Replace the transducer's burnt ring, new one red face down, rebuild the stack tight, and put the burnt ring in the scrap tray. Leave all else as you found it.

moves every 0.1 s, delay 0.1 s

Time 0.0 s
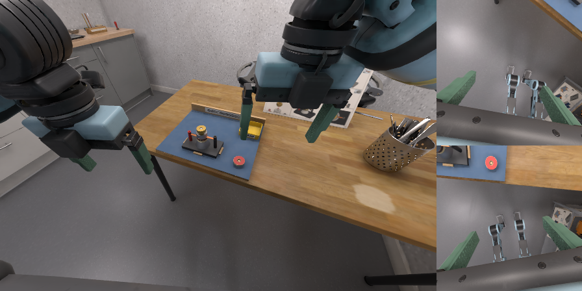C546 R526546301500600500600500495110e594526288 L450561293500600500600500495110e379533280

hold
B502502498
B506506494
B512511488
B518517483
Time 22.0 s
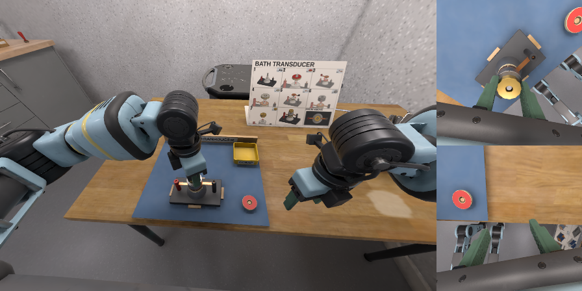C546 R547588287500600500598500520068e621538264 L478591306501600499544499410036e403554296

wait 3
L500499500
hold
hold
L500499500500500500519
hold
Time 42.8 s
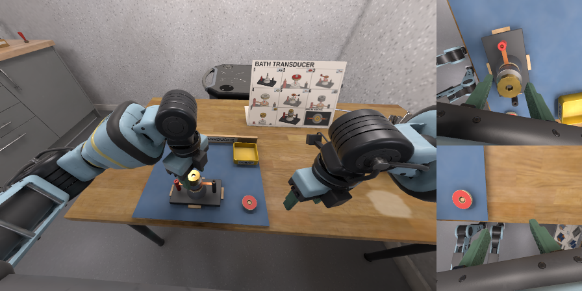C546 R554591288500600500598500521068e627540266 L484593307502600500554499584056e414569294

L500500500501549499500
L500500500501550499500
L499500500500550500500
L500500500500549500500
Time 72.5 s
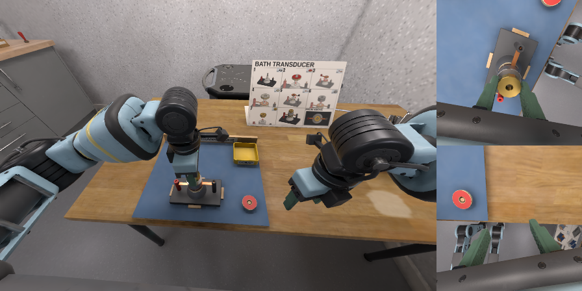C546 R554591288500600500598500521068e627541266 L484592307501600498515498401037e412563295

L501500500499448501500
L501500500499447500500
L500500500499448500500
L500500500499448500500
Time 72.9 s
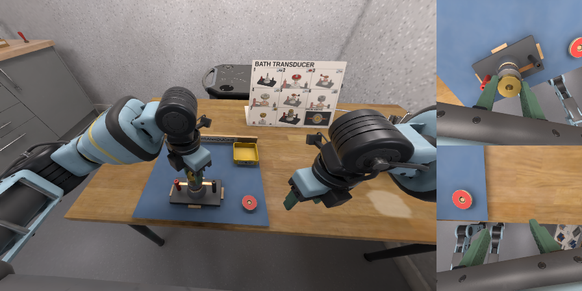C546 R554591288500600500598500521068e627541266 L484592307502600498580497441037e413566295

L501500500499448501500
L501500500500448501500
L500500500500447501500
L500500500500448501500
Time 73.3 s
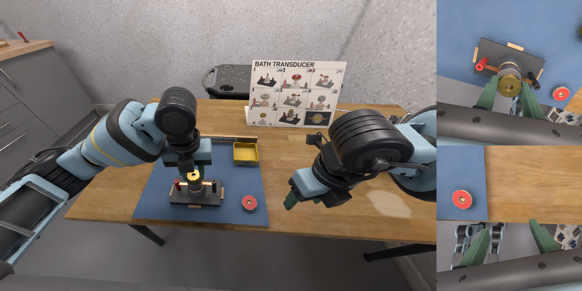C546 R554591288500600500598500521068e627541266 L484592307502600499599498515037e414569294

L500500500499448501500
L500500501499448500500
L500500501500455500500
L500500500500474501500
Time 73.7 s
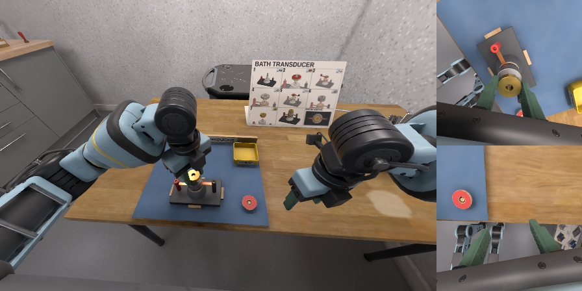C546 R554591288500600500598500521068e627541266 L484592307502600499559499580037e415571294

hold
L500500500500499500500
hold
hold
L500499500e498495501
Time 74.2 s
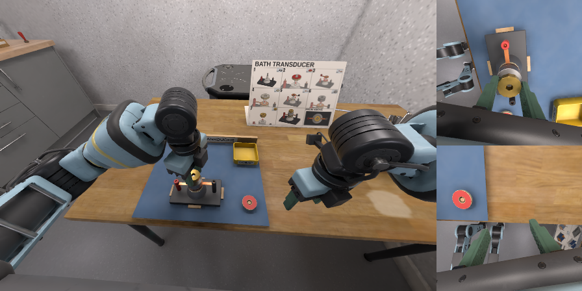C546 R554591288500600500598500521068e627541266 L484592307501600500539500592037e415570294

L500498500e498493502
hold
hold
hold
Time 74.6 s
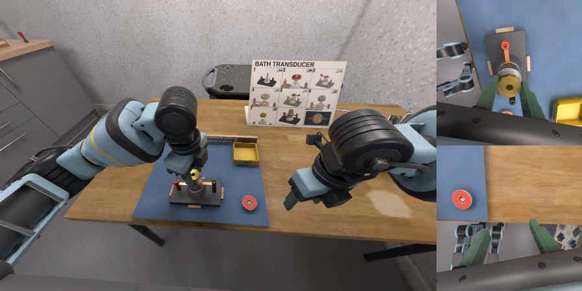C546 R554591288500600500598500521068e627541266 L484591307501600500539500592037e414568294

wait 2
L500499500e498495501
Le497493501
hold
L500499500e498494501
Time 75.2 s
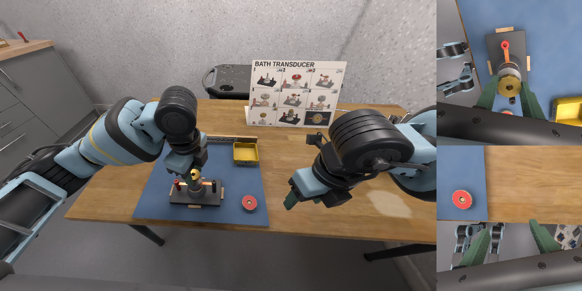C546 R554591288500600500598500521068e627540266 L484591307501600500539500592037e414567295

Le498493502
L500498500
Le498494501
L500498500
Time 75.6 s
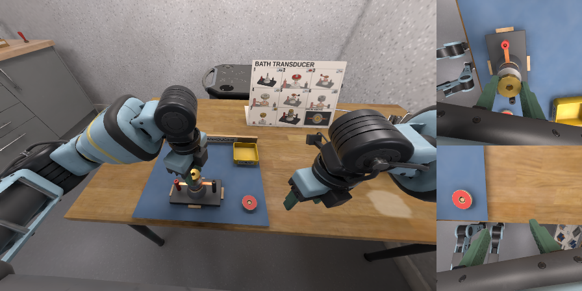C546 R554591288500600500598500521068e627541266 L484591307501600500539500592037e413565295

hold
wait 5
L500500500
L500501500
L500502500
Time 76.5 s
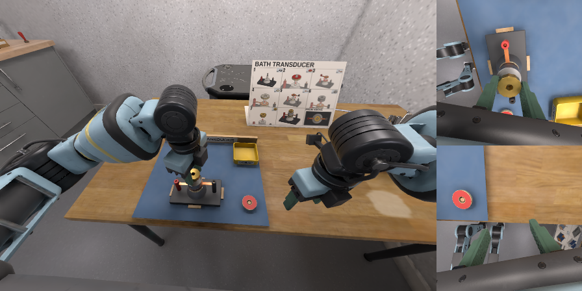C546 R554591288500600500598500521068e627541266 L484591307501600500539500592037e412564295

hold
L500501500
L500502500
hold
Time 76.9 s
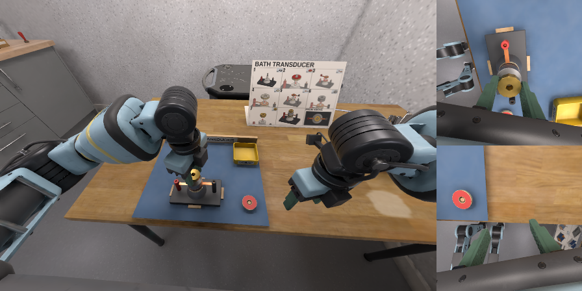C546 R554591288500600500598500521068e627541266 L484591307501600500539500592037e412564295

hold
L500500500500500500519
hold
hold
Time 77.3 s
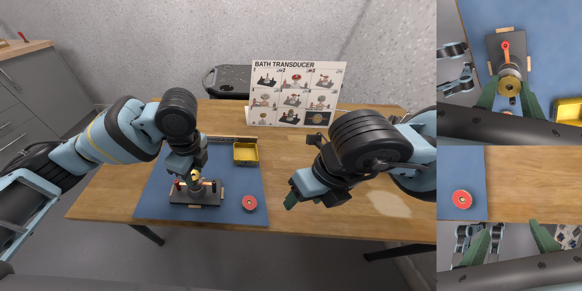C546 R554591288500600500598500521068e627541266 L484592307501600500540500592042e412564295

hold
hold
L500500500500506500500
L500500500500525500500
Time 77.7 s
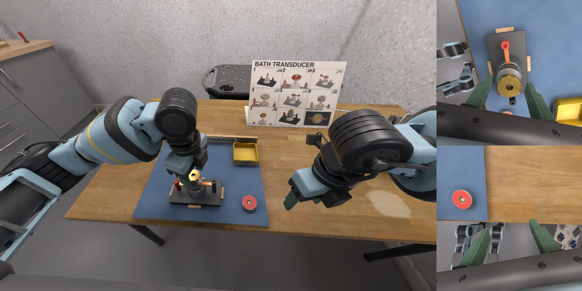C546 R554591288500600500598500521068e627541266 L484592307501600500540500591056e412564295

L500500500500542499500
L500500500501549499500
L500500500501549499500
L500500501500550499500
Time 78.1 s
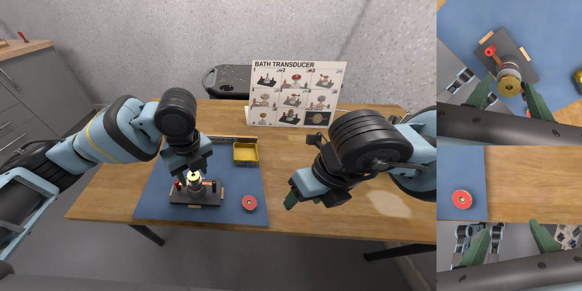C546 R554591288500600500598500521068e627541266 L484592307502600500586498552056e411563295

L500500501500550500500
L500500500501549500500
L500500499501549499500
L499500499500550499500
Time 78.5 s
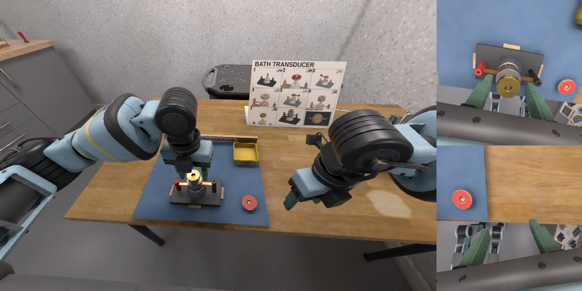C546 R554591288500600500598500521068e627541266 L484592307502600499598498480056e411562295

L499500500500550499500
L500500501501549499500
L500499500501549499500
L500499499501549500500
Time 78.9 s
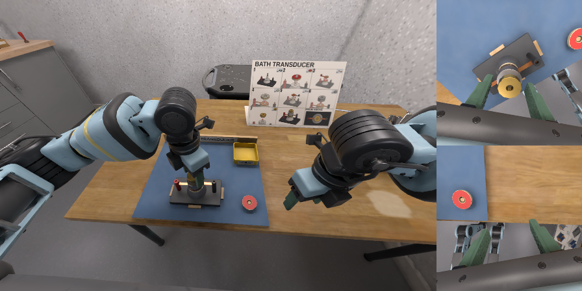C546 R554591288500600500598500521068e627541266 L484592307502600498558497419056e410561295

L500500500500550500500
L500500500500550500500
L500500500501550499500
L500500500501540499500
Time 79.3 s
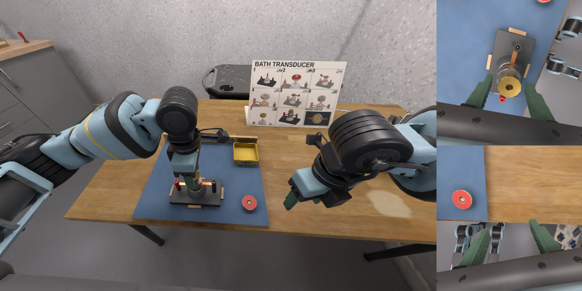C546 R554591288500600500598500521068e627541266 L484592307501600497487497401056e411559296

L500500500500520500500
hold
hold
L500500500500500500500
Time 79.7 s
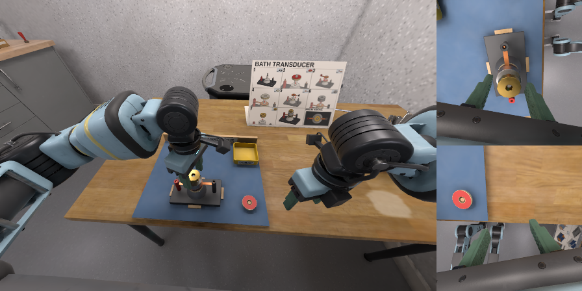C546 R554591288500600500598500521068e627541266 L484592307500600497461497408056e411559296

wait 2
L500500500500500500494
hold
L500500500500500500494
L500500500500500500494
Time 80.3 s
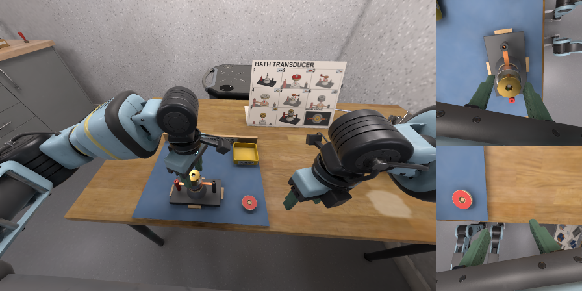C546 R554591288500600500598500521068e627541266 L484592307500600497460497408050e411559296

hold
L500500500500500500494
hold
L500500500500500500494
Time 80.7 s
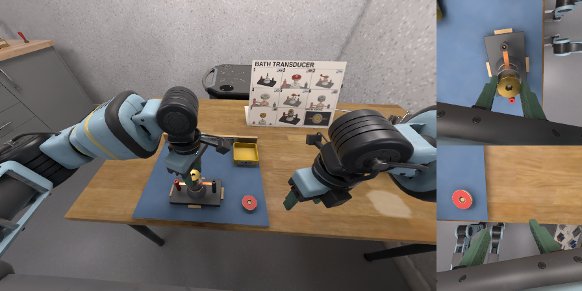C546 R554591288500600500598500521068e627541266 L484592307500600497460497408038e411559296

hold
L500500500500500500494
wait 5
L500500500500490500500
L500500500500469500500
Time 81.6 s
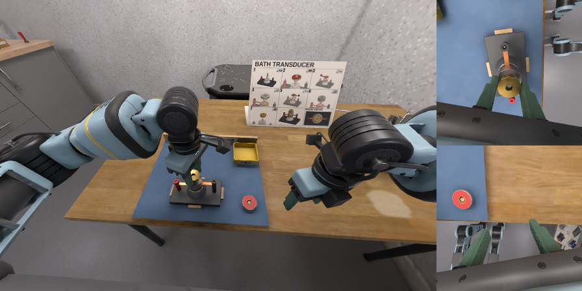C546 R554591288500600500598500521068e627541266 L484592307500600497460498408037e411559296

L500500500500453501500
L499500500499452501504
L500500500498465500500
L501500501498477500504
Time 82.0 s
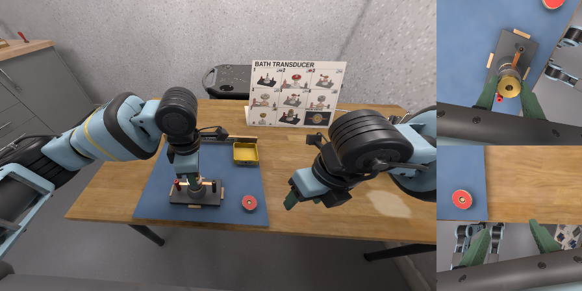C546 R554591288500600500598500521068e627541266 L484592307501600498516498401037e411561296

L501500501499481501504
L500500500500482501500
L500500500500505499500
L500500500499513499500
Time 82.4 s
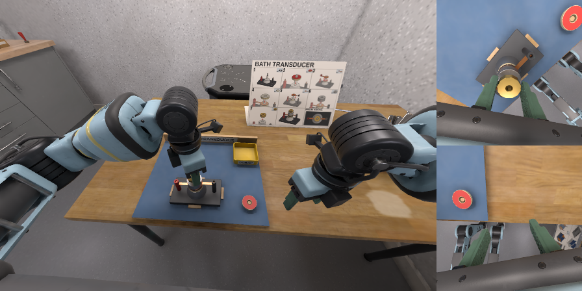C546 R554591288500600500598500521068e627541266 L484592307501600498545498411038e411561296

hold
hold
hold
L500500500500500500518
hold
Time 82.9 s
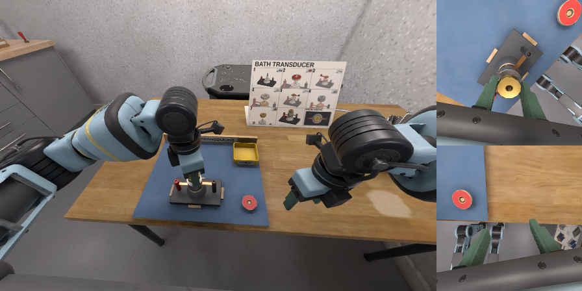C546 R554591288500600500598500521068e627541266 L484592307502600498535497406038e411561296

hold
hold
hold
hold
L500500500500508500500
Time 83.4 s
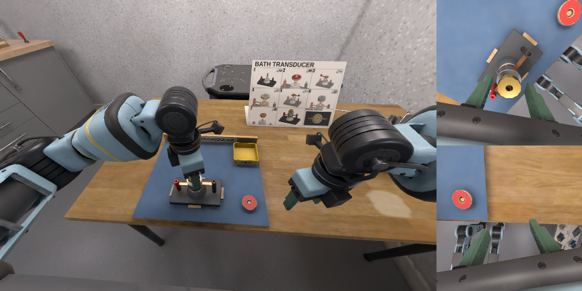C546 R554591288500600500598500521068e627541266 L484592307502600498535498406056e411561295

L500500500500527500500
L499500500500543499500
L499500500501549499500
L500500500501551499500
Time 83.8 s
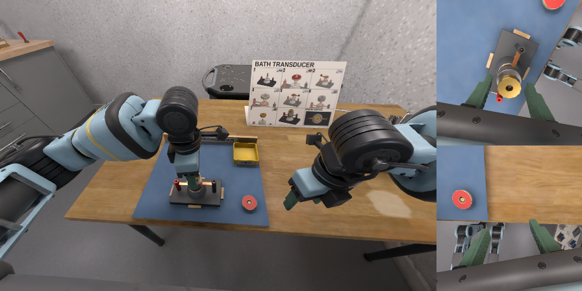C546 R554591288500600500598500521068e627541266 L484592307501600497499497400056e411561296

L500500500500549499500
L500500500500534500500
hold
hold
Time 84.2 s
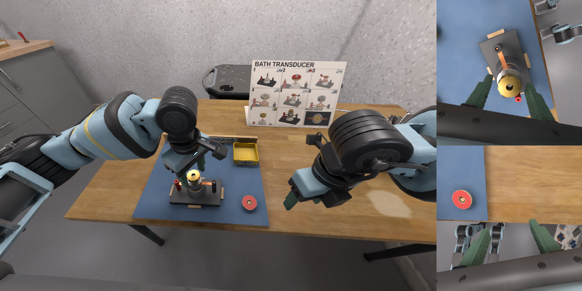C546 R554591288500600500598500521068e627541266 L484592307501600497438498422056e411560296

L500500500500500500500
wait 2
L500500500500500500494
hold
L500500500500500500494
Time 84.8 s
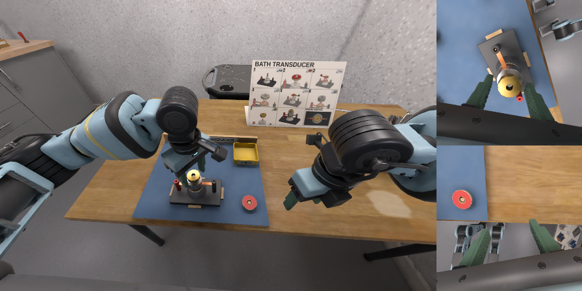C546 R554591288500600500598500521068e627541266 L484592307500600498436498423050e411560296

hold
L500500500500500500494
hold
L500500501500500500494
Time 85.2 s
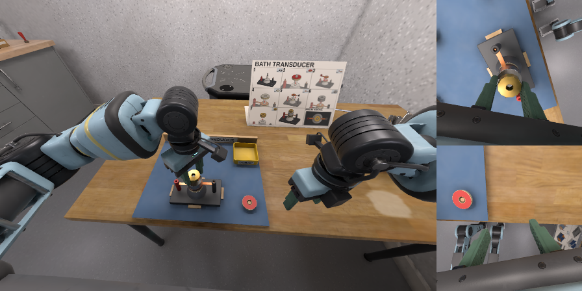C546 R554591288500600500598500521068e627541266 L484592307500600497436498423038e411560296

hold
L500500501500500500494
hold
L500500500
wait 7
L500500500500498500500
L500500500500494500500
L500500500500490500500
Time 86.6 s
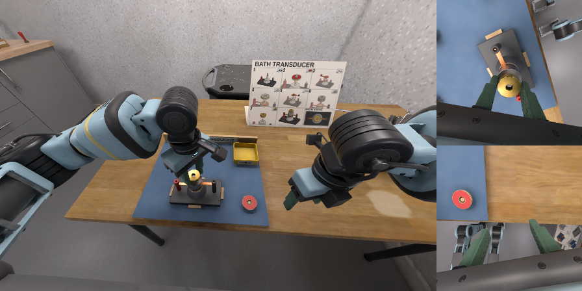C546 R554591288500600500598500521068e627541266 L484592307500600498437498423038e411560296

L500500500500489500500
L500500500500489500500
L501500500500489500500
L500500500500489500500
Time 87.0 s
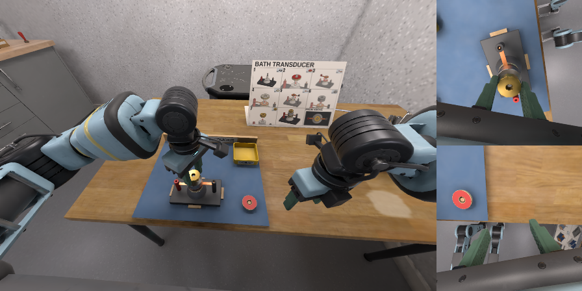C546 R554591288500600500598500521068e627541266 L484592307501600498449498414038e411560296

L500500500500489500500
L500500500499489501500
L501500500499489501500
L501500500500489500504
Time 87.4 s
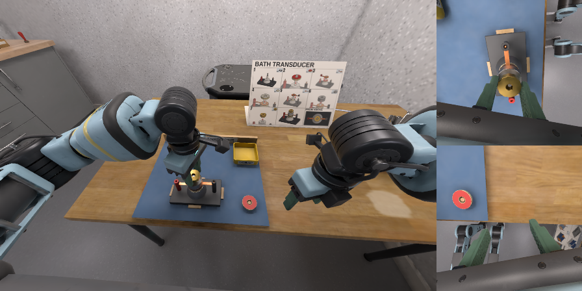C546 R554591288500600500598500521068e627541266 L484592307501600498464498407037e411561296

L500500500500489500500
L499500500499488500500
L499500500499488501500
L499500500499488501500
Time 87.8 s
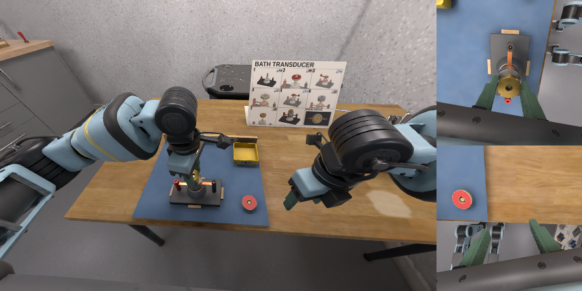C546 R554591288500600500598500521068e627541266 L484592307502600498478498402038e411561295

L500500500499489500504
L500500500500501500500
hold
hold
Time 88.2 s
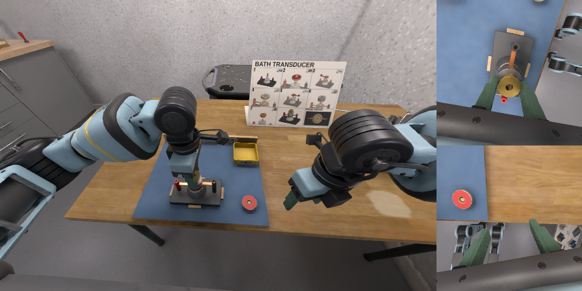C546 R554591288500600500598500521068e627541266 L484592307502600498488498401038e411562295

hold
hold
L500500500500500500518
hold
hold
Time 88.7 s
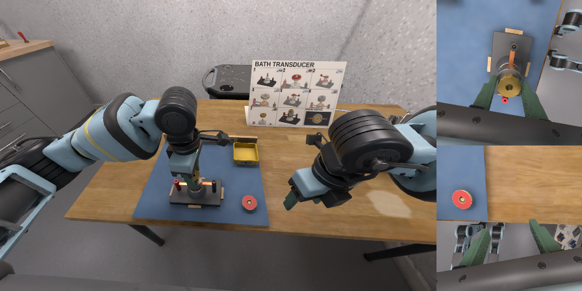C546 R554591288500600500598500521068e627541266 L484592307501600498486498401049e411561295

hold
hold
L500500500500508500500
L500500500500527500500
L500500500500542499500
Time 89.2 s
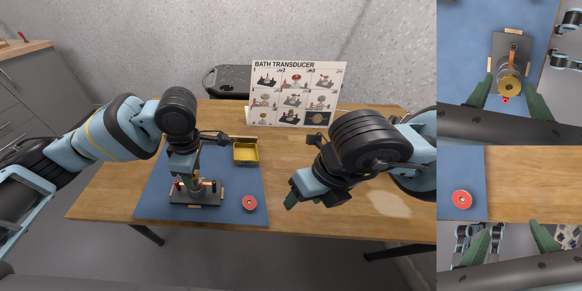C546 R554591288500600500598500521068e627541266 L484592307501600498482498402056e411561295

L501500500501541499500
L500500501501523500500
L500500500500507500500
L500500500
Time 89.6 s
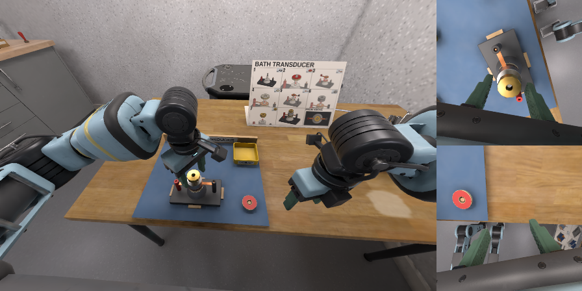C546 R554591288500600500598500521068e627541266 L484592307501600498436499423056e411560296

hold
hold
L500500500500500500460
L500500500500500500460
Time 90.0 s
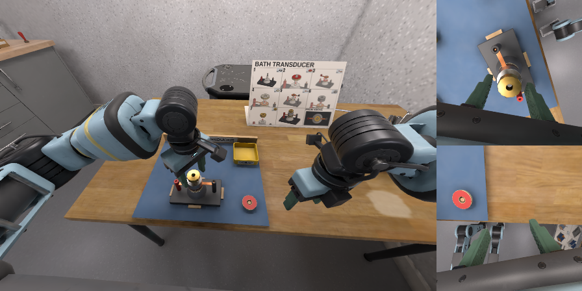C546 R554591288500600500598500521068e627541266 L484592307501600498436499424055e411560296

L500500500500500500460
L501500500500499500490
L501500500500500500490
L501500500500500500490
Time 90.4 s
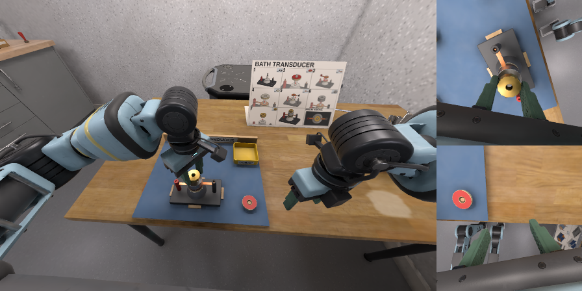C546 R554591288500600500598500521068e627541266 L484592307501600498436499423037e411560296

L500500500
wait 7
L500500500500498500500
L500500500500494500500
L500500500500491500500
L500500500500489500500
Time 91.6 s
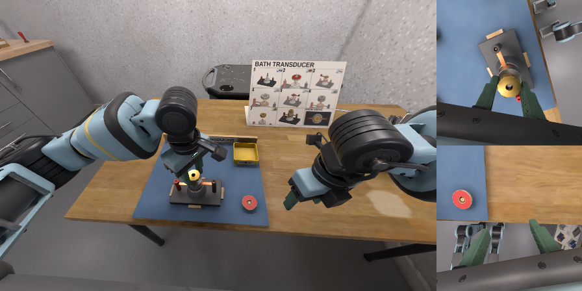C546 R554591288500600500598500521068e627541266 L484592307501600498439499421037e411561296

L500500500500488500500
L500500500500488500500
L500500500500489500500
L500500500500489501500
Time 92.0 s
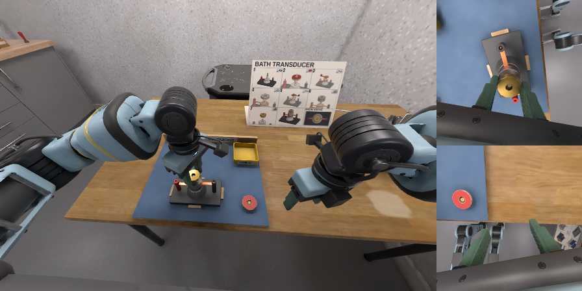C546 R554591288500600500598500521068e627541266 L484592307501600498452499412038e411561295

L500500500500488501500
L500500500499489500500
L500500500499489500500
L500500501499488501500
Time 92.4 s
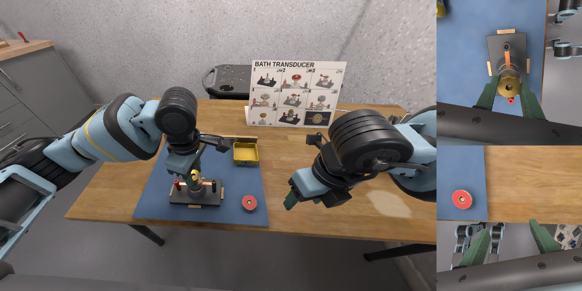C546 R554591288500600500598500521068e627541266 L484592307502600498466499406037e411562295

L500500500500487501500
L500500500500487500500
L500500500499487500500
L500500500499488500500
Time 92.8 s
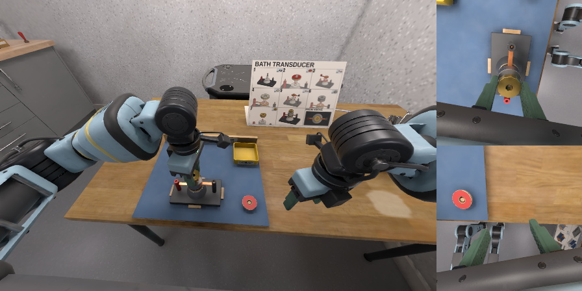C546 R554591288500600500598500521068e627541266 L484592307501600499482499402038e411562295

L500500500500501500500
hold
hold
hold
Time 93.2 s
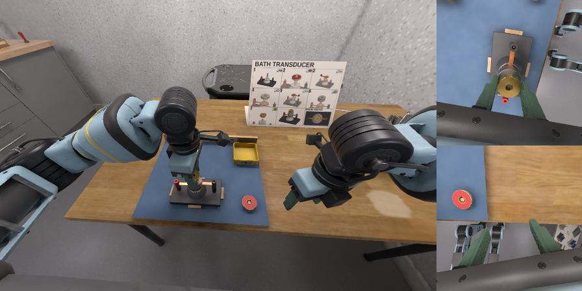C546 R554591288500600500598500521068e627541266 L484592307502600498486499401038e411562295

hold
L500500500500500500519
hold
hold
hold
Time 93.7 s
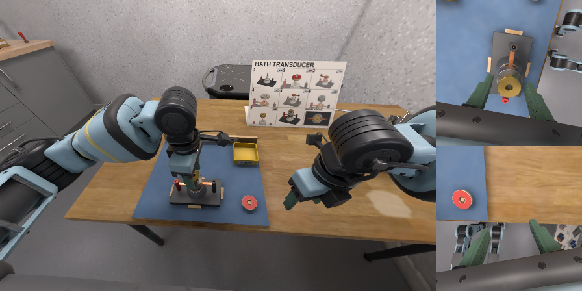C546 R554591288500600500598500521068e627541266 L484592307502600498486499401057e411562295

hold
Le498495501
Le494483502
Le493473503
Le491471502
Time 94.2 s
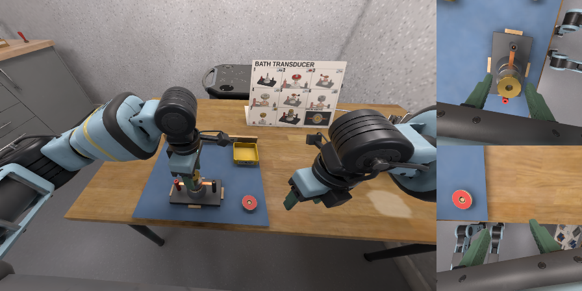C546 R554591288500600500598500521068e627540266 L484592307502600498485499401057e410559296

Le494469502
Le495470501
Le496470500
Le496471499
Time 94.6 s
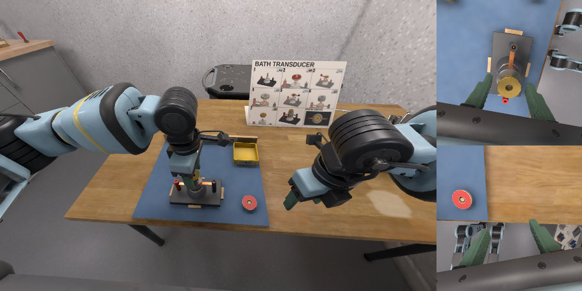C546 R554591288500600500598500521068e627540266 L484592307501600498485499401057e407546296

Le499475499
hold
hold
hold
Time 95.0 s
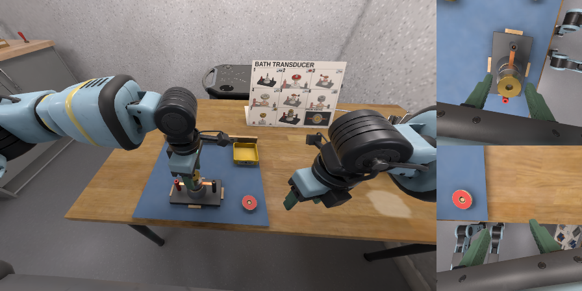C546 R554591288500600500598500521068e627541266 L484592307502600498486499401057e407536296

L500500500500498500497
L500501500500494500494
L500501500500490501500
L500501500501487501497
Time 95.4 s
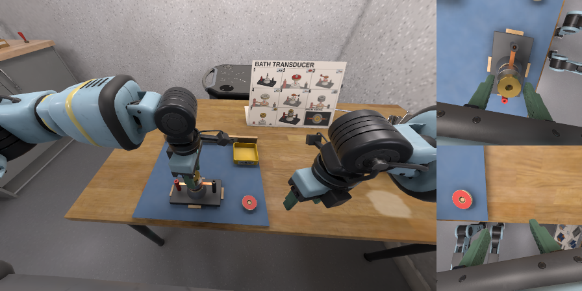C546 R554591288500600500598500521068e627541266 L484592307502600498490499401051e407537296

L500501500501487501500
L500501500500489501500
L500501500500491500500
L500501500500494500500
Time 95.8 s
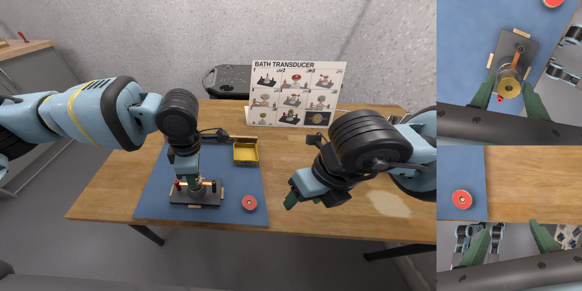C546 R554591288500600500598500521068e627541266 L484592307500600499508499400048e407537297

L500501500500497500500
hold
L500500500
hold
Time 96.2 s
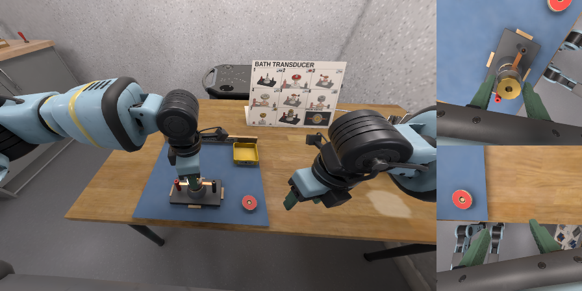C546 R554591288500600500598500521068e627541266 L484593307500600499514499401048e407537297

L500500500500500500494
hold
hold
L500500500500500500494
hold
